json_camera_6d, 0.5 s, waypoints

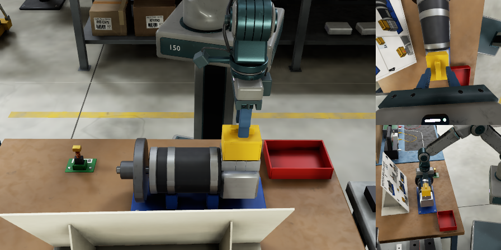R 110 -1 894, 0 80 60, 0 -60 80, 38. Camera 741, 0 -80 -60
{"arm": {"position": [0.110, -0.001, 0.894], "rotation": [-1.000, -0.005, -0.001, 0.002, -0.598, 0.802], "gripper": 0.038}}

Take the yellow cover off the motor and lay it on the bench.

{"arm": {"position": [0.110, 0.004, 0.897], "rotation": [-1.000, -0.004, -0.001, 0.001, -0.597, 0.802], "gripper": 0.000}}
